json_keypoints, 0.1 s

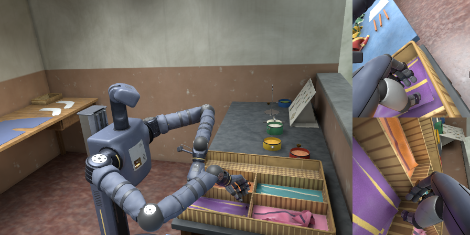R 601 41 844, 52 5 -85, -8 100 1, 22, tips 15 29 125, 21 65 126, 4 68 125, -13 65 122, -28 67 110. L 388 15 848, 0 -2 -100, -6 100 -2, 20, tips 15 -29 124, 21 -64 125, 4 -64 125, -13 -65 122, -27 -67 109. Base. Camera 819 -1015 1630, -40 85 -34, 91 40 -8
{"right": {"points": [538.6, 34.3, 946.6, 603.0, 19.6, 844.2, 599.6, 62.0, 844.7], "thumb": [15.1, 28.8, 124.8], "index": [20.8, 64.5, 125.5], "middle": [4.4, 68.1, 125.4], "ring": [-12.7, 65.0, 121.7], "little": [-27.6, 66.6, 109.6]}, "left": {"points": [388.1, 17.2, 967.6, 386.8, 35.2, 847.3, 389.1, -4.9, 848.0], "thumb": [15.3, -29.1, 124.1], "index": [21.1, -64.2, 125.2], "middle": [3.7, -64.3, 125.3], "ring": [-12.5, -64.7, 121.5], "little": [-27.4, -66.9, 109.4]}, "base": [0.0, 0.0, 0.000]}

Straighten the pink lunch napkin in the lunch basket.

{"right": {"points": [538.8, 34.4, 955.4, 603.1, 20.4, 853.0, 599.8, 61.2, 853.6], "thumb": [15.1, 29.0, 124.8], "middle": [4.4, 65.7, 125.3], "ring": [-12.6, 65.1, 121.6], "little": [-27.6, 66.8, 109.6]}, "left": {"points": [388.3, 17.2, 976.5, 386.9, 35.4, 856.2, 389.2, -5.0, 856.9], "thumb": [15.4, -29.4, 124.3], "index": [21.1, -64.1, 125.2], "middle": [3.7, -64.9, 124.7], "ring": [-12.8, -65.3, 121.6], "little": [-27.9, -66.7, 109.2]}}
